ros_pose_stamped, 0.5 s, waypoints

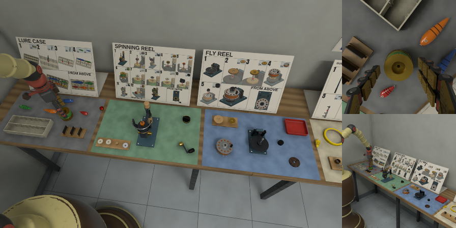R 632 7 65, 0 0 -100, 92 40 0, 76. Base. Camera -58 -470 932, 54 -7 -84, -17 -99 -2
pose: {position: {x: 0.6322, y: 0.0073, z: 0.0648}, orientation: {x: 0.550, y: 0.835, z: -0.002, w: 0.001}}
gripper: {position: 0.0756}
base: {forward: 0.0000, left: 0.0000, turn_left: 0.000}

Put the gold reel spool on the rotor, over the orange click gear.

pose: {position: {x: 0.6316, y: 0.0068, z: 0.0632}, orientation: {x: 0.550, y: 0.835, z: -0.001, w: 0.007}}
gripper: {position: 0.0456}
